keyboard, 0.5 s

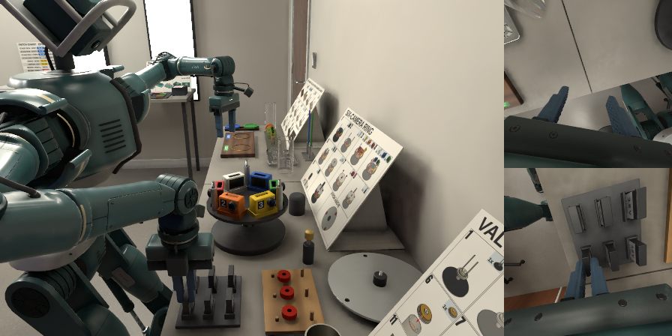R -134 453 501, 0 100 0, 100 0 1, 10. L -93 308 1102, 0 100 0, -49 0 -87, 62. Base. Camera 505, -1 37 93, 100 2 0

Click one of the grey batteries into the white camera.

R> d3 r88 w22 e8 x10
